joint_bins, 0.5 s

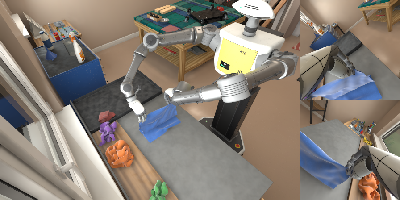R joints 84 48 -118 62 -12 50 79, 702 -189 166, 0 1 -100, 2 100 1, 0, tips 18 44 133, 24 59 135, 6 58 134, -11 54 131. L joints 101 20 -115 92 -55 11 152, 459 -178 175, 0 -2 -100, 1 100 -2, 0, tips 17 -41 135, 24 -54 136, 6 -53 136, -11 -52 131. Torso joints 788. Base. Camera 1027 448 1061, -37 -59 -72, -81 59 -7

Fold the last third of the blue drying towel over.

130 129 128 130 127 128 130 1 128 128 128 128 128 128 128 128 128 128 128 128 130 130 129 130 129 129 128 0 128 128 128 128 128 128 128 128 128 128 128 128 128 128 128 128
